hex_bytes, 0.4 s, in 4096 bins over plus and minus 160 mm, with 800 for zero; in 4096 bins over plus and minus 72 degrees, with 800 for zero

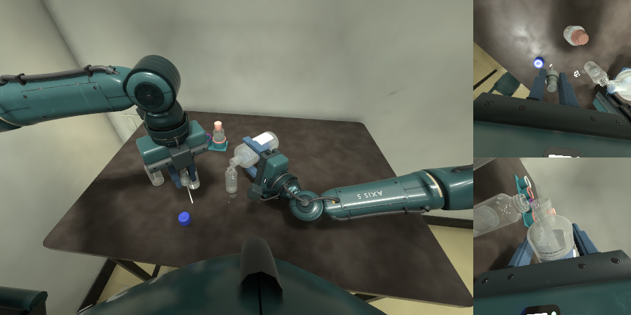R 26 345 366, -57 2 82, 9 -99 9, 64. L -113 318 253, 0 100 0, 84 0 54, 22. Base. Head 5 45. Camera 441, 0 71 71, 100 0 0

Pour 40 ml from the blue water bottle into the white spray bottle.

80080080080080080081D800800800800800800FF3800800800800800
